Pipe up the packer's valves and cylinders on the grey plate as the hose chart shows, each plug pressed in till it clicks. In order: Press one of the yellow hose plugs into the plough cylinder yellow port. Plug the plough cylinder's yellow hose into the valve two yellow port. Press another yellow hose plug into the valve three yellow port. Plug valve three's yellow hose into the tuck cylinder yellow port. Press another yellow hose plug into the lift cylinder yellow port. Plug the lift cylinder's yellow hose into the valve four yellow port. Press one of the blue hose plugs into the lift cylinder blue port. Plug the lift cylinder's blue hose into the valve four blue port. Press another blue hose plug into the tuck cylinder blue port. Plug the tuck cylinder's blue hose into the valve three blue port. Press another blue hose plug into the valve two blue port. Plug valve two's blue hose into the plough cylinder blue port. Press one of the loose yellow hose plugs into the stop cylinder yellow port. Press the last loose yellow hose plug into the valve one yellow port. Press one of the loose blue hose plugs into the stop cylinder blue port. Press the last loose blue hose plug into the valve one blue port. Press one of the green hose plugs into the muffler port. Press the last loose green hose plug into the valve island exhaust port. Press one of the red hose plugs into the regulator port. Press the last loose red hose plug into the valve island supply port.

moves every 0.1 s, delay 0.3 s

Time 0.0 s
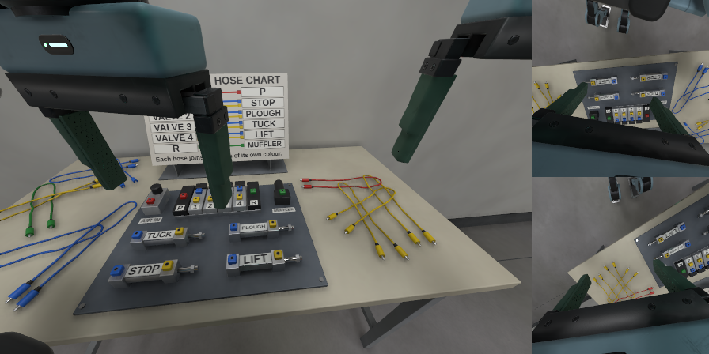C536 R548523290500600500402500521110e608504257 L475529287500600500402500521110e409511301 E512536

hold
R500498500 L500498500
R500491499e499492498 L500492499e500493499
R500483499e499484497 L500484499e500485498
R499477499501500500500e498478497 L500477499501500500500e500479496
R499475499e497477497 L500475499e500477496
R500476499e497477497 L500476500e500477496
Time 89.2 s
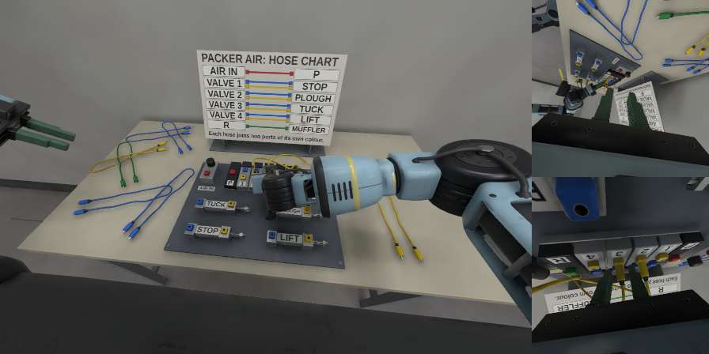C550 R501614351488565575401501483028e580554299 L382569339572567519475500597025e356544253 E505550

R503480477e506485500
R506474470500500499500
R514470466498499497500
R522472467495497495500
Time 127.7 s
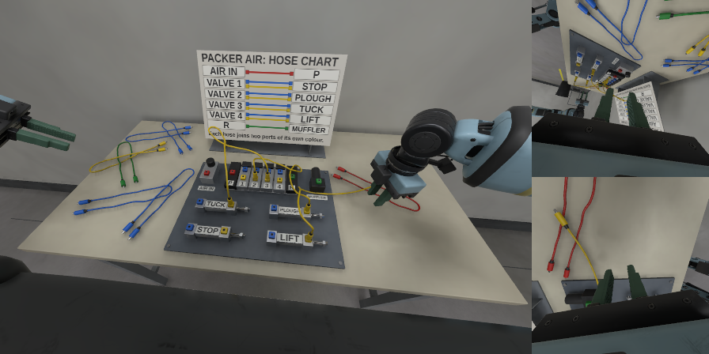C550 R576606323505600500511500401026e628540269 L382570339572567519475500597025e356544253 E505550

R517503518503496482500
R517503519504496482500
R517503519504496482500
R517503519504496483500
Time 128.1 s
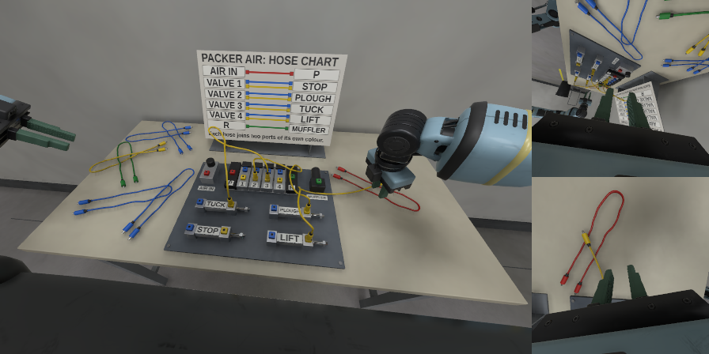C550 R584607332535594506518499402026e619538278 L382570339572567519475500597025e356544253 E505550

R517502520504496483500e484499513
R519503522505496482500e483500513
R519503523505496483500
R518506522504496485500
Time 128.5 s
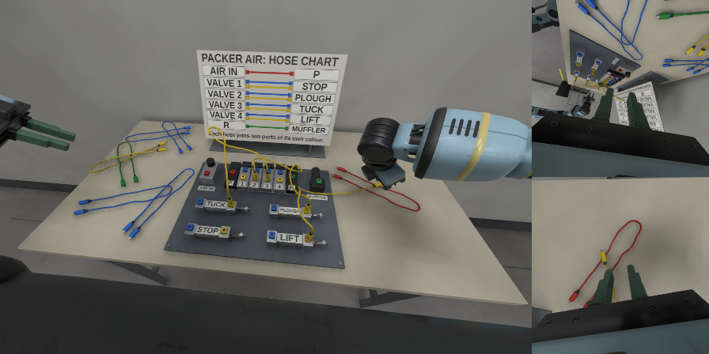C550 R591608339555583513523500403026e615539283 L382570339572567519475500597025e356544253 E505550

R516508520504497487500
R511514513503498491500
R505518506502498495500
R501516502501499497500
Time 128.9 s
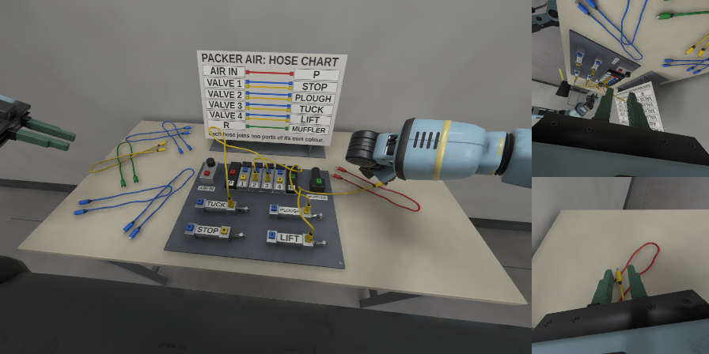C550 R599610349573565521529499404026e608540288 L382570339572567519475500597025e356544253 E505550

R500511500
R500507499
hold
hold
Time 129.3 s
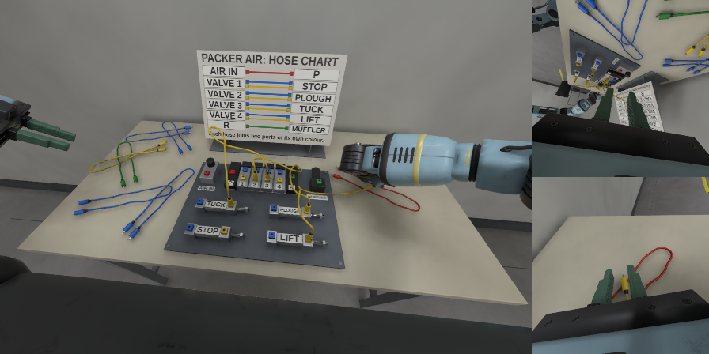C550 R602616353578557525531499405026e604545290 L382570339572567519475500597025e356544253 E505550

hold
R500509501
R500518501
R500521500
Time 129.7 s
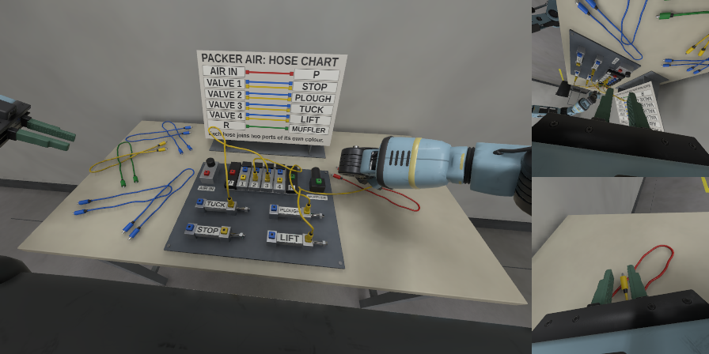C550 R602618353578557525531500405026e603546290 L382570339572567519475500597025e356544253 E505550

R500518500
R500514499e495506502
R500509500
hold
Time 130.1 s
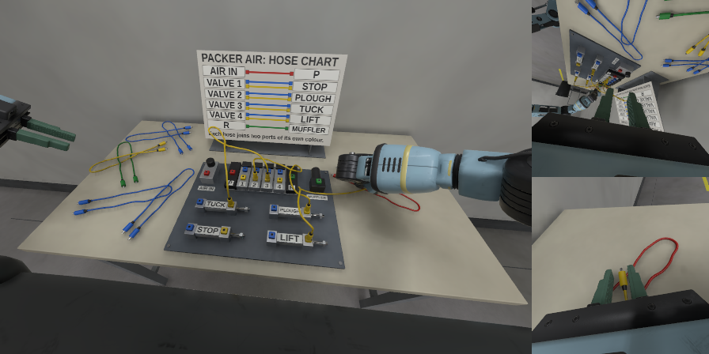C550 R602625353578557525531499405026e602550291 L382570339572567519475500597025e356544253 E505550

hold
R500500500500500500474
hold
hold
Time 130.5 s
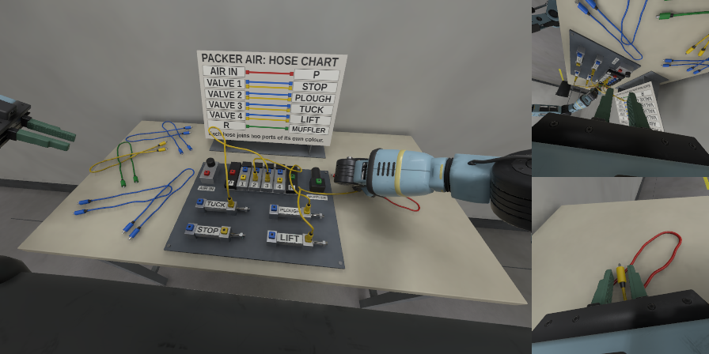C550 R602628353578557525531500405026e600552292 L382570339572567519475500597025e356544253 E505550

hold
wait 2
R500491500
R499481500500500501500
R495470500499500504500
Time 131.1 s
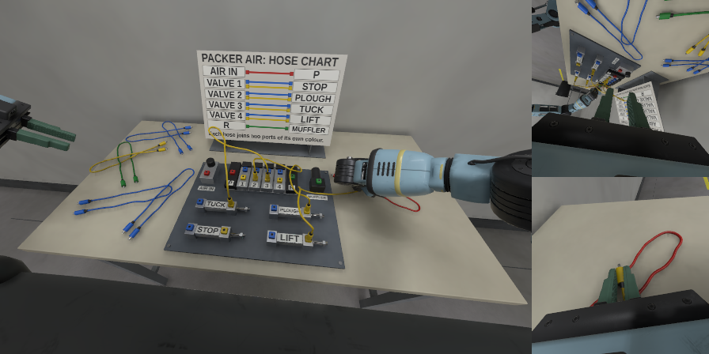C550 R602628353578557525531500405012e600552292 L382570339572567519475500597025e356544253 E505550

R491463500498499507500
R488461501496499512500
R485465502494499516500e512474492
R482471502494499517500
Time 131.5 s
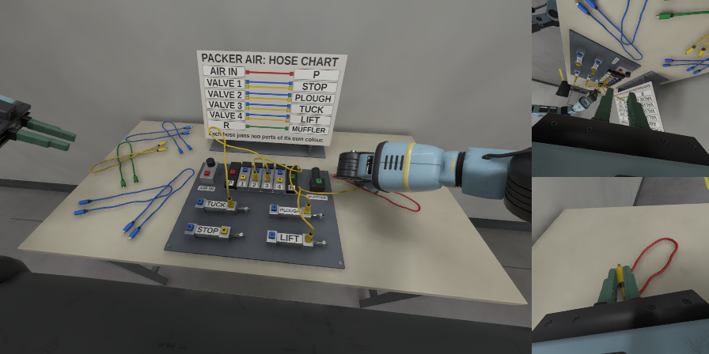C550 R601621353577559525531500405012e603548291 L382570339572567519475500597025e356544253 E505550

R478476501494499517500
R474481501494499518500
R472486501494499518500
R471492501494499517500
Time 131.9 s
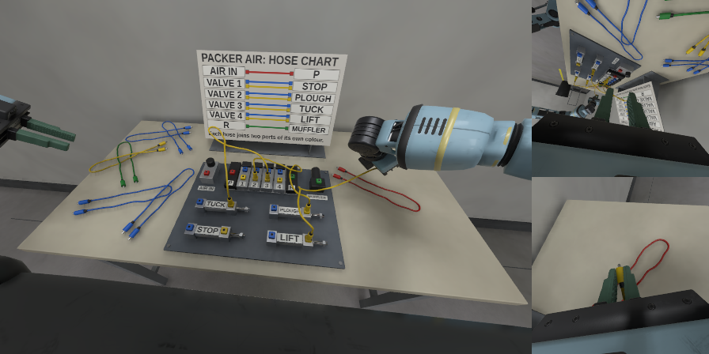C550 R594605353562576521533500405012e608537287 L382569338572567519475500597025e356544253 E505550

R469495502494499517500
R469497502493499518500
R469498502493498518500e493504505
R469499502494498517500e493502504
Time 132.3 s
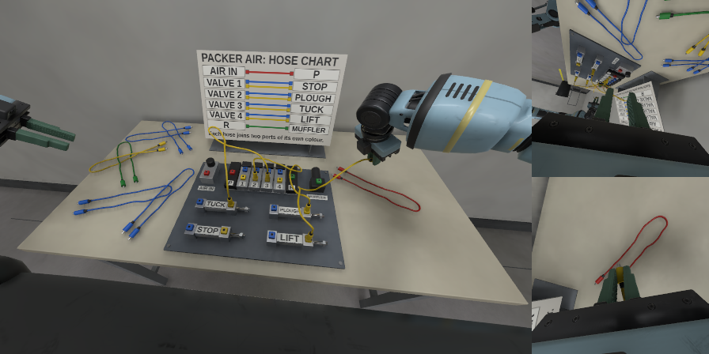C550 R582599354539591514534500406012e608535287 L382569338572567519475500597025e356544253 E505550

R469498502494499517500
R469498501493499518500
R469497501493499518500
R468496501493499517500
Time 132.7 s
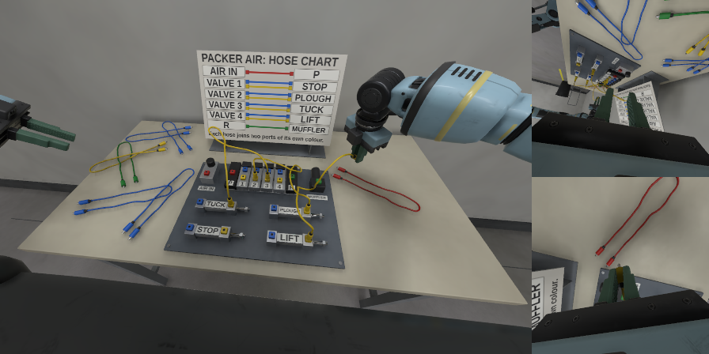C550 R569598355514599505537500407012e605537289 L382570339572567519475500597025e356544253 E505550

R468497501493499517500
R467497501493499517500
R466496502493498517500
R464496502493498517500e481510507
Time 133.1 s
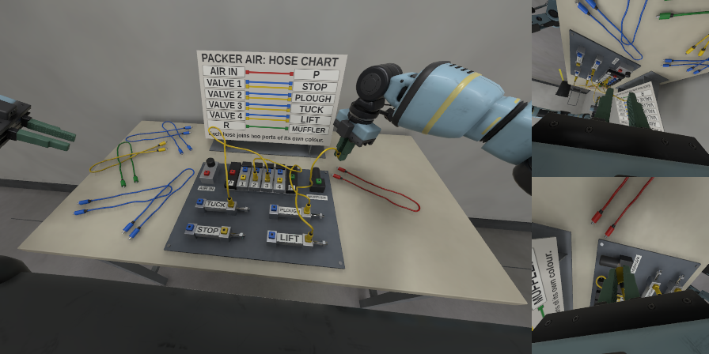C550 R555597355487599494538499408012e601541292 L382570339572567519475500597025e356544253 E505550

R460498501493499517500e479511508
R457505498493499517500e478516507
R456512496493499516500
R462519494496500510500
